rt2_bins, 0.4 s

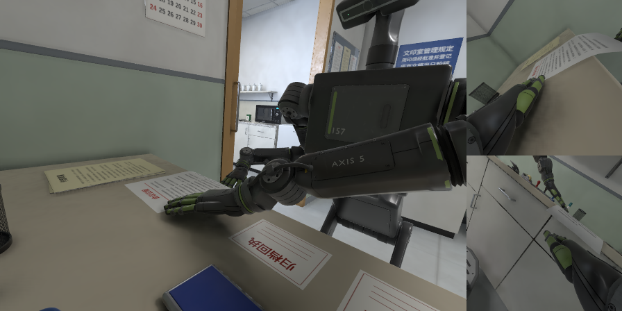R 129 -374 692, 30 20 -93, 86 38 35, 29, tips 56 104 75, 26 143 98, 5 153 102, -18 144 98, -40 123 85. L 438 -172 780, 8 -28 -96, -33 90 -29, 30, tips 56 -104 75, 27 -144 97, 4 -154 102, -18 -145 98, -40 -124 84. Camera 700 153 1055, -69 -69 -23, -71 70 6

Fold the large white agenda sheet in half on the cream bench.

0 160 128 127 128 128 128 178 128 128 128 128 128 128 128 128 128 128 128 128 128 128 128 128 128 128 128 128 128 183 128 128 128 128 128 128 128 128 128 128 128 128 128 128 128
